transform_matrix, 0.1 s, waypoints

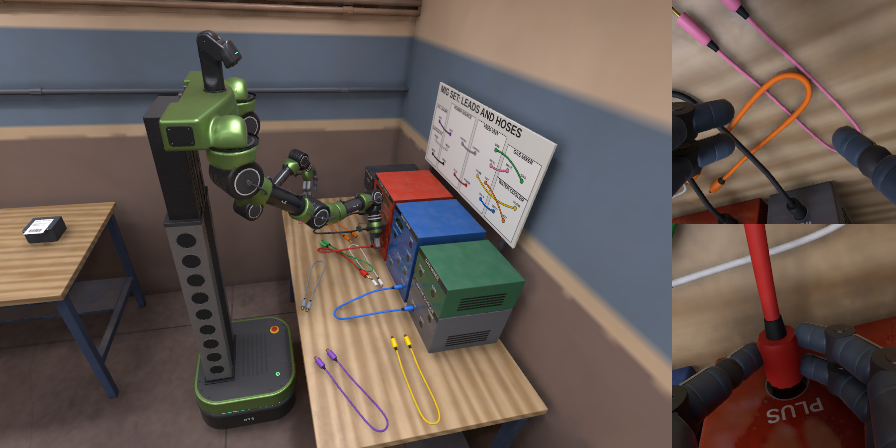R 645 72 56, 16 14 -98, 7 98 16, 19, tips 0 -21 145, 12 14 145, -12 16 146. L 405 455 134, 18 -10 -98, 50 86 0, 60, tips 0 39 137, 12 -38 139, -12 -38 139. Base. Camera 158 -1172 1061, 19 80 -56, 98 -20 4
right matrix: -0.984 0.074 0.162 0.645 0.098 0.985 0.143 0.072 -0.149 0.157 -0.976 0.056; gripper: 0.019; thumb: 0.000 -0.021 0.145; index: 0.012 0.014 0.145; middle: -0.012 0.016 0.146
left matrix: -0.845 0.503 0.182 0.405 0.493 0.864 -0.102 0.455 -0.209 0.004 -0.978 0.134; gripper: 0.060; thumb: 0.000 0.039 0.137; index: 0.012 -0.038 0.139; middle: -0.012 -0.038 0.139
base: 0.000 0.000 0.000

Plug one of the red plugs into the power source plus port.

right matrix: -0.984 0.081 0.161 0.651 0.102 0.986 0.129 0.072 -0.149 0.144 -0.978 0.056; gripper: 0.004; thumb: 0.000 0.002 0.135; index: 0.012 -0.008 0.134; middle: -0.012 -0.003 0.137
left matrix: -0.849 0.496 0.184 0.405 0.485 0.868 -0.102 0.455 -0.210 0.002 -0.978 0.134; gripper: 0.059; middle: -0.012 -0.037 0.138
